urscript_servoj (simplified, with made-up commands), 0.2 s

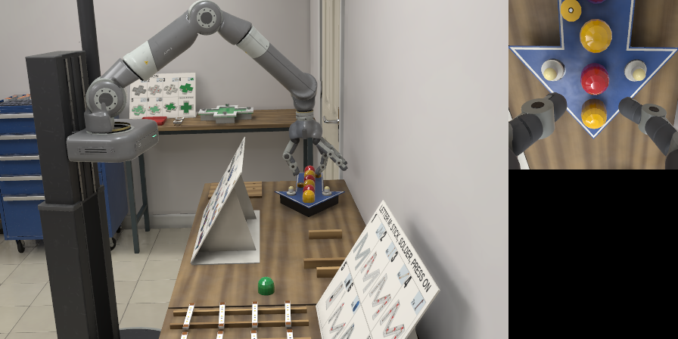R joints -21 49 1 84 -16 52 6, 654 240 139, 4 1 -100, 100 6 4, 53, tips 0 -39 175, 30 124 157, 0 37 178, -30 124 157. Torso joints 862. Base. Camera 873 -1678 700, -20 94 -28, 98 20 -3
servoj([-0.3743, 0.8468, 0.0192, 1.4739, -0.2743, 0.9163, 0.1081])
rq_move(167)
set_thumb([0.000, -0.039, 0.175])
set_index([0.030, 0.124, 0.157])
set_middle([0.000, 0.037, 0.178])
set_ring([-0.030, 0.124, 0.157])
set_torso([0.862])
set_base([0.000, 0.000, 0.0000])

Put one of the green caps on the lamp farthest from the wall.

servoj([-0.2842, 0.8174, 0.0164, 1.5341, -0.2664, 0.8936, 0.0388])
rq_move(165)
set_thumb([0.000, -0.040, 0.176])
